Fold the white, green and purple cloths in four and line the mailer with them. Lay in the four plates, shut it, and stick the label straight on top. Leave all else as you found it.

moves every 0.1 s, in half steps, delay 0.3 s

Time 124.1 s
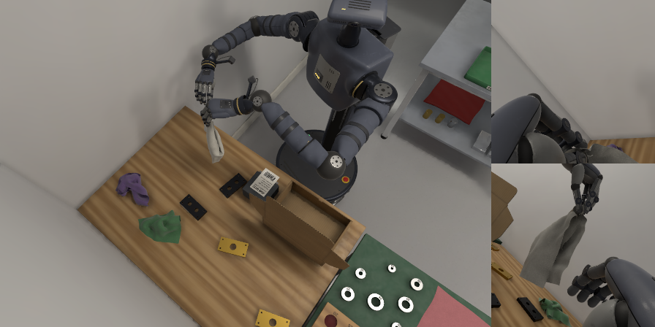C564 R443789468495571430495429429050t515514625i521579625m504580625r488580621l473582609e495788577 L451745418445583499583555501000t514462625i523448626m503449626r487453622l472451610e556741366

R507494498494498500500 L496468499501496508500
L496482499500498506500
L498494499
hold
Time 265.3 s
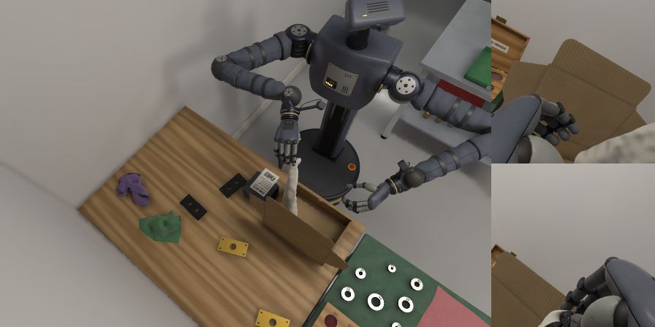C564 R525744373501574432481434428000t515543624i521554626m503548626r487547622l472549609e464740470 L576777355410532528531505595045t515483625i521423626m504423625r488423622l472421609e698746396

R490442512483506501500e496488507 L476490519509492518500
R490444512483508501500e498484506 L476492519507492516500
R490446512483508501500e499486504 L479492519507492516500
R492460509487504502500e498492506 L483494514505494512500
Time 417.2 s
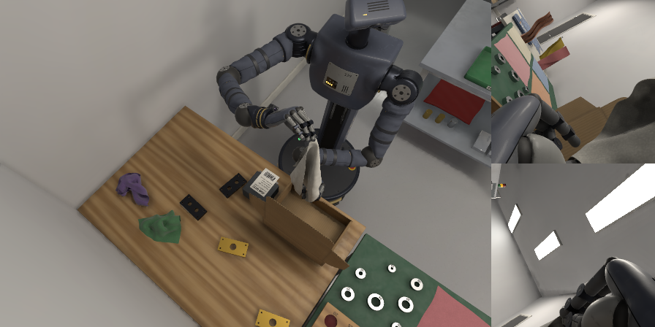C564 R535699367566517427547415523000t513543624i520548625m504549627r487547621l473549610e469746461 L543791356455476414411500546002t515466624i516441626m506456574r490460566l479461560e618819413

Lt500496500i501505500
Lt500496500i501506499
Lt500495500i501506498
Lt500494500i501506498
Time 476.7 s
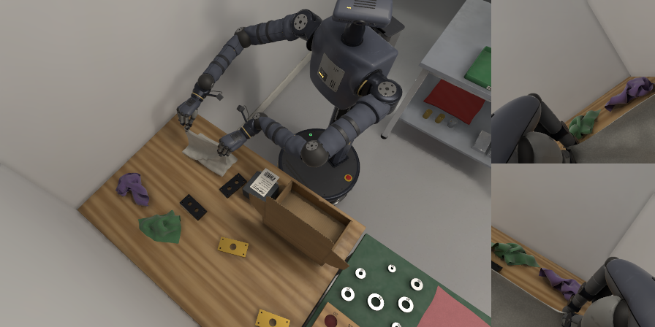C564 R417806444477583449447445435000t513542624i517552626m506545563r490543556l478541551e479781554 L455806414448581474564557552000t505454623i518456623m506455562r490457556l478458551e546753382

R491450492495498503500 L495452496496498505500e498470499
R491452492495498503500e490484494 L495452493
R491454492496500502500e491480492 L494454492496498502500
R489452488495500503500 L492454491495498503500
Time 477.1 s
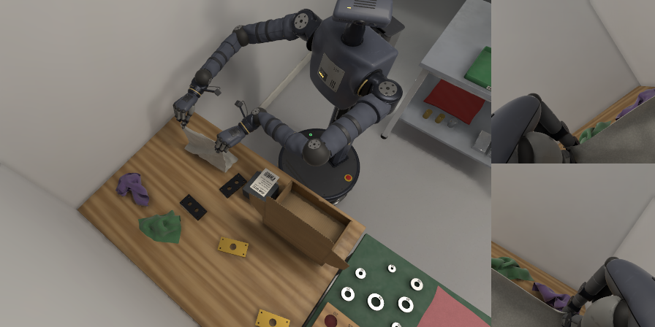C564 R415795442476581446450442436000t513542624i517552626m506545563r490543556l478541551e477778553 L453795412446579471561560551000t505454623i518456623m506455562r490457556l478458551e547747381

R492458485 L492458488
R490454484496500505500 L489456485497500503500
R489456483 L489456483496500505500
R487458481497500503500 L487456481495500503500
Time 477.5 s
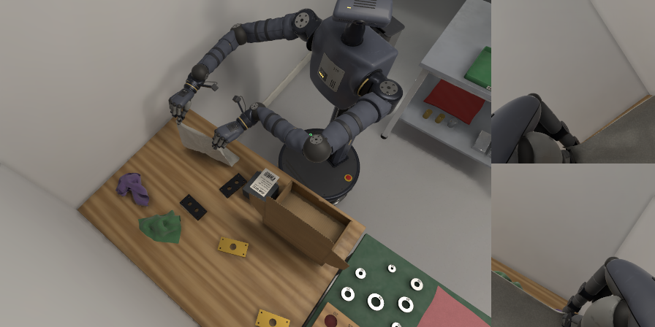C564 R413785440474578443452439438000t513542624i517552626m506545563r490543556l478541551e474774551 L452785410445577468559563550000t505454623i518456623m506455562r490457556l478458551e547742381

R484456479496500502500 L486456480
R482456477495500503500 L485458477497500503500
R484458476 L484460473497500503500
R484460476497500503500 L482462475497500503500e503480500
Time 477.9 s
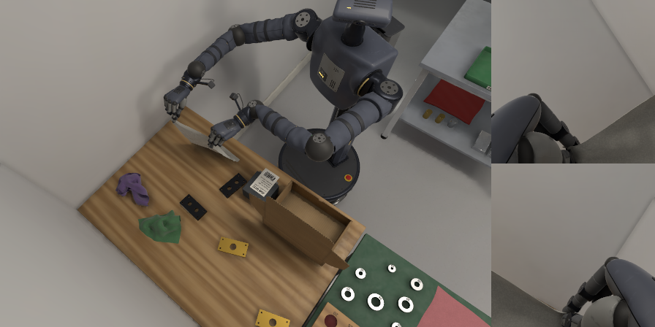C564 R410776436473577442453437439000t513542624i517552626m506545563r490543556l478541551e472772546 L449776406444575465558566548000t505454623i518456623m506455562r490457556l478458551e548738380

R484466476497500503500 L482462475497500503500e502480501
R486476483 L486472483e502484501
R491484489499500502500 L492482488499500502500
hold
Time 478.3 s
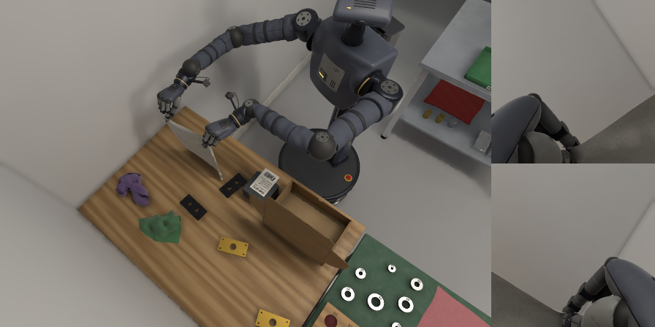C564 R407767431471575440454434440000t513542624i517552626m506545563r490543556l478541551e470769539 L445767401442573464557568547000t505454623i518456623m506455562r490457556l478458551e549734380

hold
R500500500
L500500500
hold
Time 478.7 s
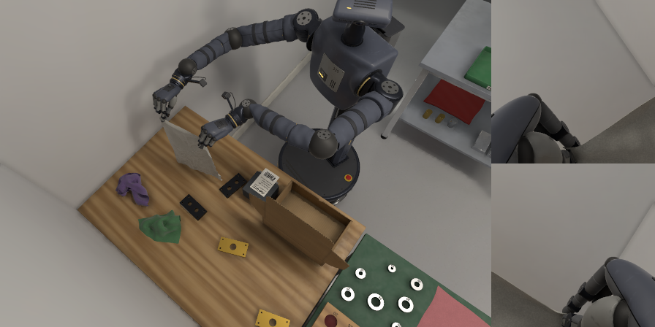C564 R405764428471574439455433441000t513542624i517551626m506545563r490543556l478541551e469768537 L443764399442572463556569546000t505454623i518456623m506455562r490457556l478458551e549733380

hold
hold
hold
R503502503 L503504503
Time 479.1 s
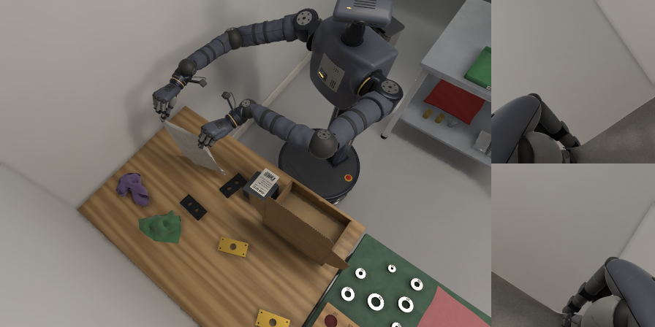C564 R405764428471574439455433441000t513542624i517551626m506545563r490543556l478541551e469768537 L443764399442572463556569546000t505454623i518456623m506455562r490457556l478458551e549733380

R506508505 L506510505
R508518512 L510520513
R513526519 L514526520
R515530523 L516530524
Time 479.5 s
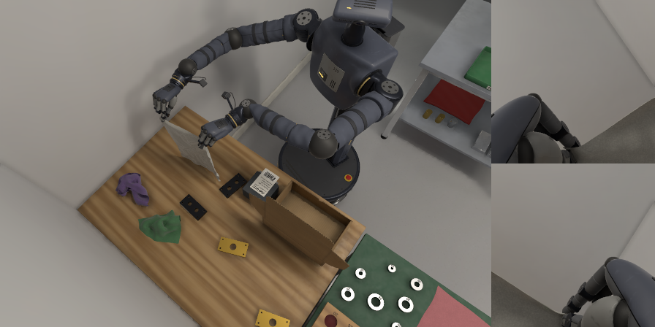C564 R405765429471574439455433441000t513542624i517551626m506545563r490543556l478541551e469768538 L443764399442572463556569546000t505454623i518456623m506455562r490457556l478458551e549733380

R518528523 L515530523
R519530524 L518530523
R519530524 L518528523e497506503
R518530523e511508533 L519530524
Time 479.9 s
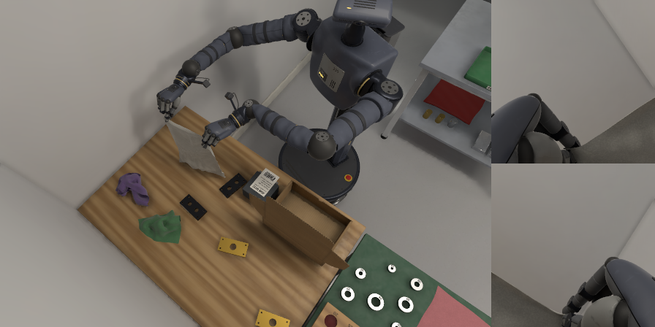C564 R408770433471574439455433441000t513542624i517551626m506545563r490543556l478541551e471772544 L446770403441572463556569546000t505454623i518456623m506455562r490457556l478458551e548737380

R516528524 L519528524
R518528525501500498500 L519528524501500498500
R519528524503500497500 L518526523503500497500
R519526524 L518526523
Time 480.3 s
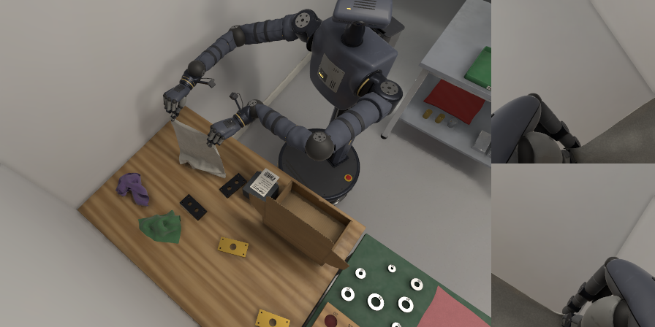C564 R412776438471574439455433441000t513542624i517551626m506545563r490543556l478541551e474774551 L450776408441572463556569546000t505454623i518456623m506455562r490457556l478458551e547739381

R519524524501500498500 L519526524503500497500
R521526525503500497500 L519526527
R521526525 L519526527503500497500
R518526525504500498500 L519526524
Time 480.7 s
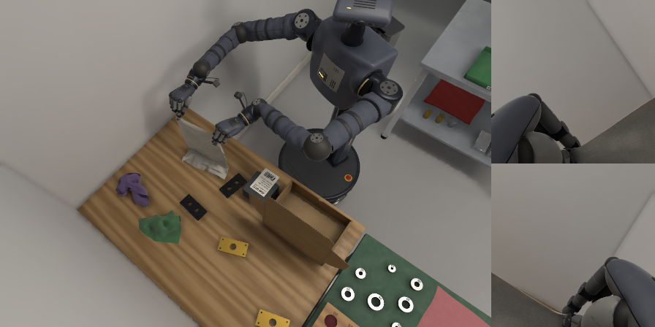C564 R416782443471575440454434440000t513542624i517551626m506545563r490543556l478541551e477776557 L454783413443574464557567547000t505454623i518456623m506455562r490457556l478458551e546743382

R519524524 L519524524503500500500e495508506
R519524524503500497500 L521526525504500498500
R519526524503500497500 L521524525
R518524525 L519526527501500498500
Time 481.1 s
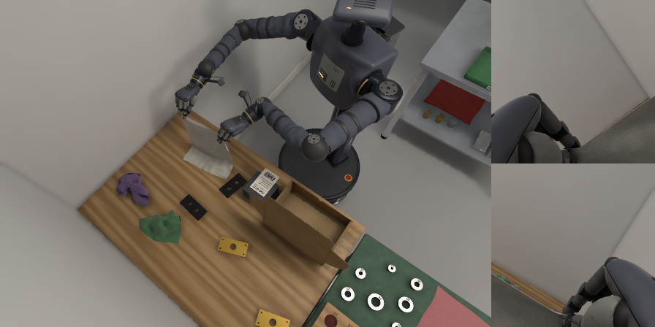C564 R420788449472577442453437439000t513542624i517551626m506545563r490543556l478541551e480777563 L458788419444575466558566548000t505454623i518456623m506455562r490457556l478458551e544746384

R519524527501498498500 L519526527501500498500
R521524525 L521526525503500497500
R519524524503500500500 L519524527
R518524525504500498500 L521524525501500498500e492512512
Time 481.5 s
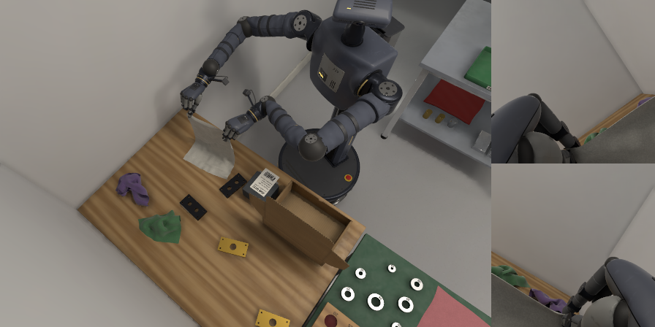C564 R424793454473578443452438438000t513542624i517551626m506545563r490543556l478541551e484777569 L463794424444576467559564549000t505454623i518456623m506455562r490457556l478458551e543750386

R519524527 L519526524
R521526528501500498500 L519524524501500498500
R519524527 L521524525
R521522525501500498500 L521524525503500500500
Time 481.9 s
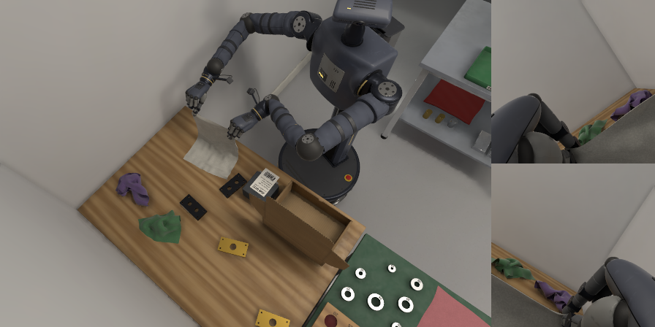C564 R428799460475579444452440437000t513542624i517551626m506545563r490543556l478541551e487777574 L467799430445578468560563550000t505454623i518456623m506455562r490457556l478458551e541753389

R522524527 L519526527
R521524525501500498500 L519524527501500498500e492516519
R519524527 L521522528
R519524527501500498500 L522522529501500498500e498530514
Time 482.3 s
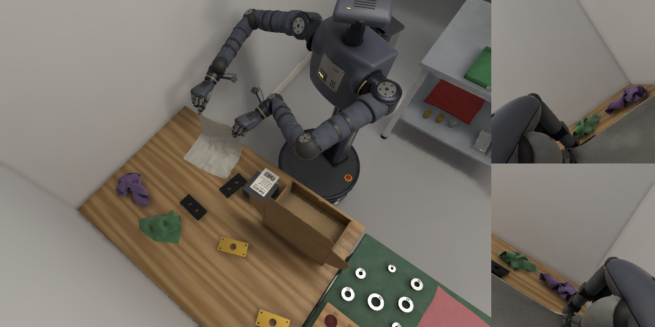C564 R433804465475580445451441436000t513542624i517551626m506545563r490543556l478541551e492777580 L471805435446578469560562551000t505454623i518456623m506455562r490457556l478458551e540758392

R521524528 L521522528e504546514
R521522525503500500500 L519522527501500498500e508552512
R521524525 L519522524e511552512
R516518519501500498500 L514516517e511542509
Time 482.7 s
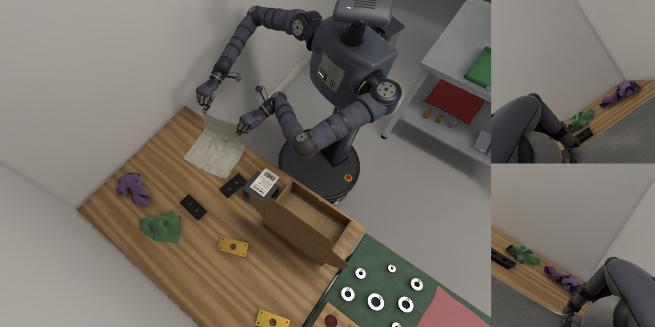C564 R437809471476580445450441436000t513542624i517552626m506545563r490543556l478541551e496776585 L476810442447579470561561551000t505454623i518456623m506455562r490457556l478458551e540765396

R509510511 L508510512e508528506
hold
hold
R500500500
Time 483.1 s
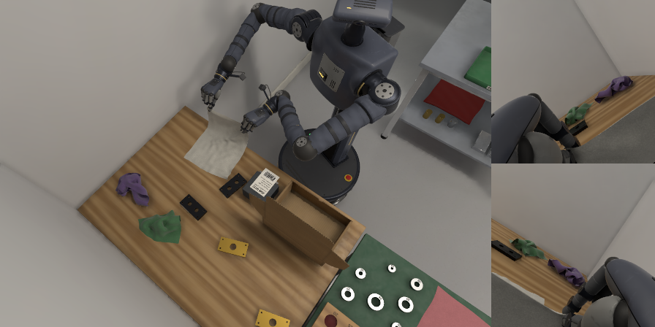C564 R441813476476581446450442435000t513542624i517552626m506545563r490543556l478541551e500776588 L479814446447579470561560551000t505454623i518456623m506455562r490457556l478458551e542774398

hold
hold
hold
R498504499500498500500 L503506503503498500500
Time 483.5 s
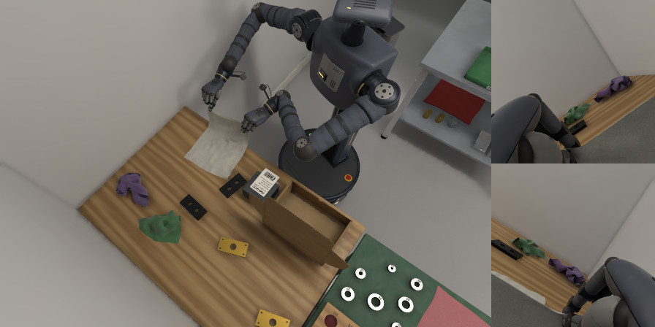C564 R441814476476581446450443435000t513542624i517552626m506545563r490543556l478541551e500776588 L479814446447579470561560551000t505454623i518456623m506455562r490457556l478458551e542774398

R495512496501494498500 L503514505503494500500e507526511
R492524494504490498500 L504524508501490498500e512546520
R489532491504488498500 L501534508503488497500e516554524
R486530486505490497500 L499530504505490497500e516544519
R483522480505492497500 L497520497508492496500e514532509
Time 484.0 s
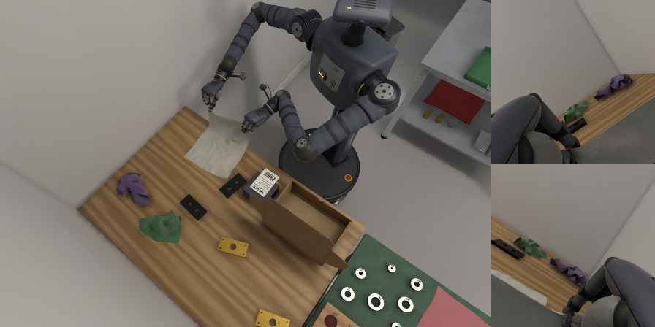C564 R441816475478582446452443433000t513542624i517552626m506545563r490543556l478541551e496772586 L480816447448580470560559554000t505454623i518456623m506455562r490457556l478458551e543779400

R484514476507492495500 L492512485508494496500e517526499
R483510470510494495500 L488510477510494495500e522524490
R480506465511496493500 L483508470511496493500e520516486
R481508460512496492500 L480506465511496493500e515504479
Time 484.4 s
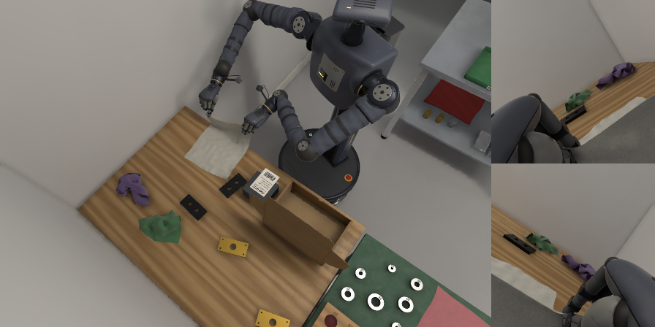C564 R438822472484584448456447428000t513542624i517551626m506545563r490543556l478541551e487765580 L479822448453583470557555561000t505454623i518456623m506455562r490457556l478458551e546787403

R477506459514498493500 L480506462512498495500e512496476
R478508461514498493500 L480508462512498495500
R478510464514500493500 L480510465512498495500
R478510464514502493500 L482510466512498492500
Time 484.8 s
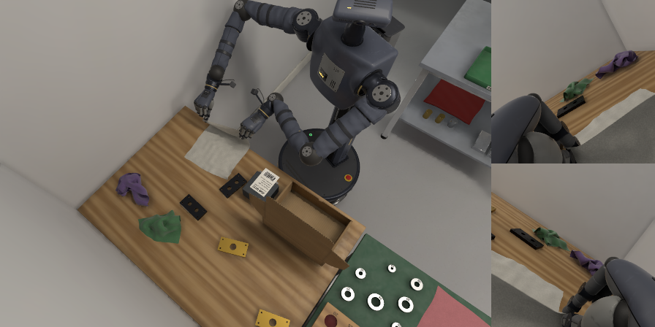C564 R434824465490588454455455423000t513542624i517552626m506545563r490543556l478541551e477756568 L475824441458587475558547567000t505454623i518456623m506455562r490457556l478458551e550789399

R480512465512502492500 L482510466512500492500
R480510465512504492500 L480510465512500495500
R480510465514504493500 L481512463512498495500
R483512465514504493500 L483512465512498495500e507492482
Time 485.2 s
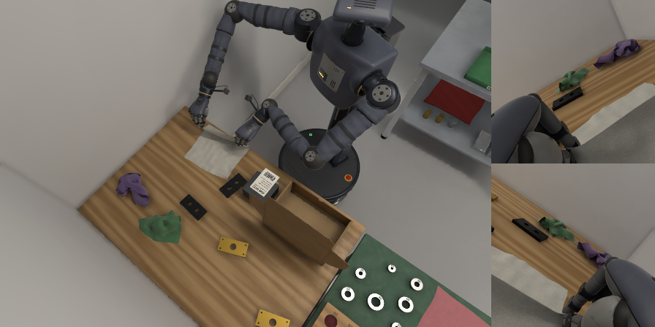C564 R429826457496593463453465419000t513542624i517552626m506545563r490543556l478541551e469746553 L471826434463591482559538571000t505454623i518456623m506455562r490457556l478458551e552788395

R482512466512504492500 L482512466512500495500
R480514468514504493500e497474411 L480512468512500495500
R480512468512502495500e500496435 L482512472511498493500
R484514473510502495500e502508452 L484512476510498495500
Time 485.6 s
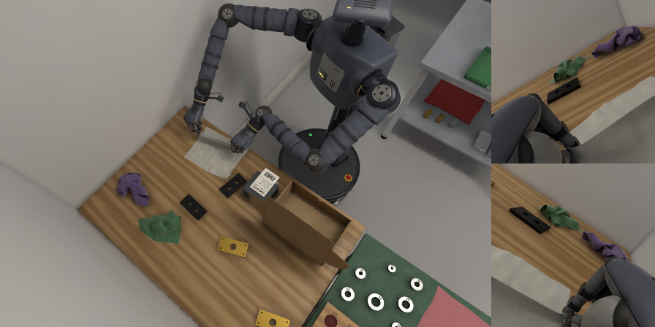C564 R425829450501596471449476418000t513542624i517552626m506545563r490543556l478541551e466737534 L467829427467594491560528575000t505454623i518456623m506455562r490457556l478458551e554787391

R485512474508502494500e503510456 L485510477508500496500
R484512473511504493500e503518456 L485514474510500495500e500488487
R482514469512504495500e506520450 L483516467512498495500e499484489
R482516469512502495500e507524445 L483518467512498495500
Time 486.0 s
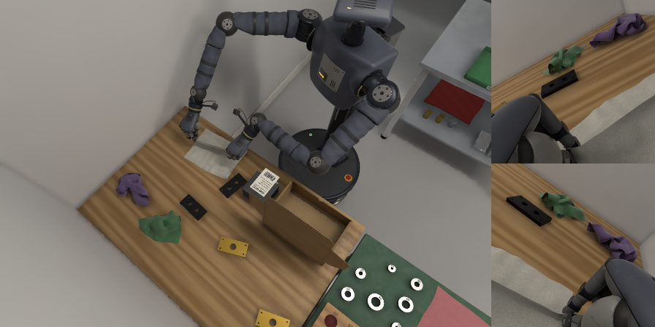C564 R421832444505598479447485417000t513542624i517552626m506545563r490543556l478541551e466737521 L463832421471596498561520577000t505454623i518456623m506455562r490457556l478458551e555787389

R482518472512502495500e509530450 L485518471510500495500
R486512480508502496500e507524464 L487512481508500496500
R492506488e503516474 L490506487
R497502495
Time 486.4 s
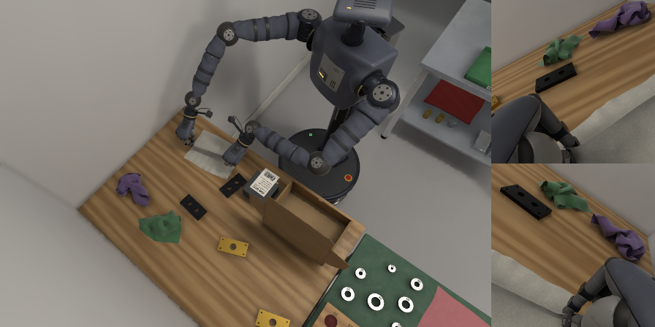C564 R417835438509599488445495417000t513542624i517552626m506545563r490543556l478541551e467743510 L460836415476597506561511579000t505454623i518456623m506455562r490457556l478458551e555785388

R500502497500500500500 L500502500500500500500
R500500500 L502500501
hold
hold
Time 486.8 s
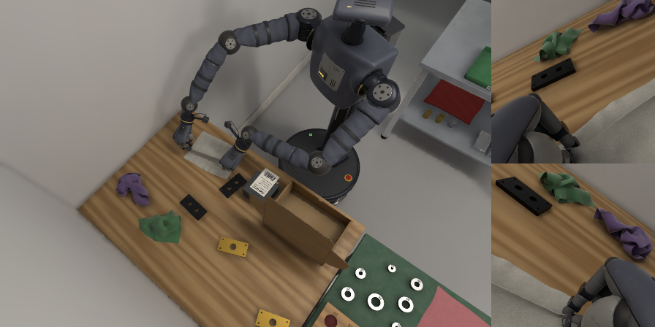C564 R415836435510599490445497417000t513542624i517552626m506545563r490543556l478541551e468745507 L458837413477597508561508579000t505454623i518456623m506455562r490457556l478458551e554784388

R498502499 L500500497
R498504496501500498500 L498504493501500498500
R496508489 L496508489
R492512485503500500500e507526480 L494510485503500500500
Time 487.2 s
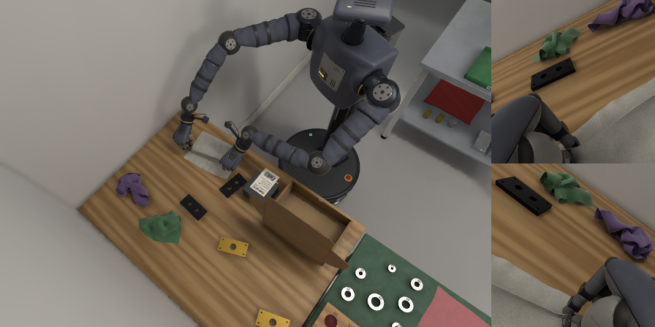C564 R415837435510599490444498417000t513542624i517552626m506545563r490543556l478541551e468745507 L458837413477597509561508579000t505454623i518456623m506455562r490457556l478458551e555784388

R491514482504500498500e511534478 L493512484504500498500
R492514485504500498500e511536478 L493512484
R495510490e507526485 L495506490503500500500
R497506495e505516491 L498504493
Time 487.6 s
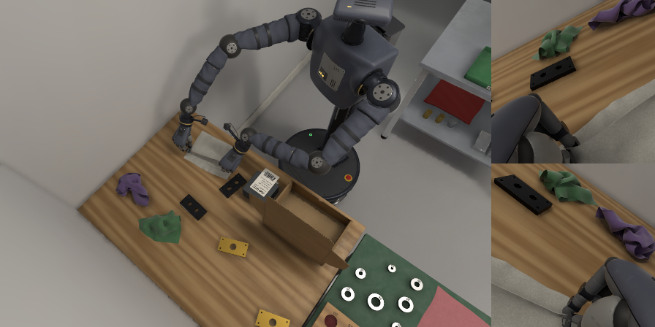C564 R414839433511599492445500417000t513542624i517551626m506545563r490543556l478541551e470751503 L457839410478597510561506579000t505454623i518456623m506455562r490457556l478458551e555784388

Re501508496
hold
hold
hold
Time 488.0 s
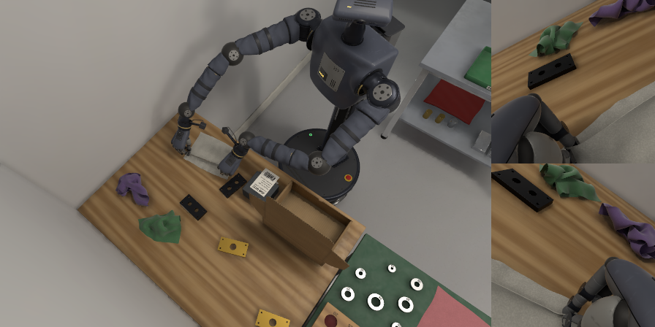C564 R413841431512599493445501417000t513542624i517551626m506545563r490543556l478541551e471755500 L456840408479597512561504579000t505454623i518456623m506455562r490457556l478458551e555784388

Rt503514495i502484494 Lt511486496
Rt503506497i501492497m500500502r500499502l500500501 Lt511495499i500501499m500500502r500501502l500501501
Rt502491500i499508500m500499507r500497506l500499503 Lt509511501i498485502m500502507r500501503l500501503
Rt502481500i498519500m500500508r500498508l500499505 Lt508520501i497474503m500503508r500502508l501503506
Rt502480500i498521499m500500506r500499507l501499504 Lt511524501i497470502m500501508r500501505l501502507
Rt501487500 Lt507518501i498479500m500500503
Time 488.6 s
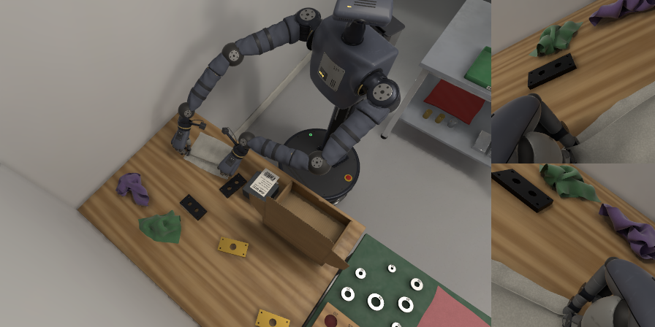C564 R413841431512599493445501417000t513541624i517551626m506545564r490542557l478541552e471755501 L456841408479597512561504579000t505455623i518456623m506455564r490458557l478459552e555784388

Rt500495500i500505500m500500502r500500502l500500502 Lt502507500i499493499m500500502r500500502
Rm500500502l500500502 Li499500500m500500502
Lt499499500i500502500r500500502
Rt500501500 Lr500500502
